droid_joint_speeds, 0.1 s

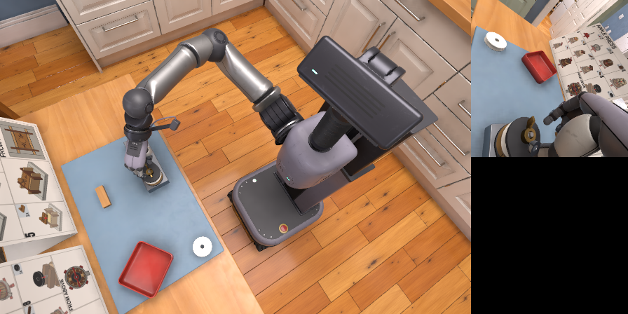R joints 145 58 50 97 -53 -61 -17, 501 -183 927, 0 0 -100, 70 71 0, 17, tips 13 19 104, 13 60 105, 5 37 62, -9 34 55. Torso joints 556. Base. Camera 442 142 1640, -23 -31 -92, -87 49 6

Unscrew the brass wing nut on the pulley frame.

[0.01, 0.00, -0.01, 0.05, -0.02, 0.03, 0.04, 0.76, 0.000, 0.000, 0.000, 0.000, 0.000, 0.000, 0.000, 0.000, 0.000, 0.000, 0.000, 0.000, 0.000, 0.000, 0.000, 0.00]
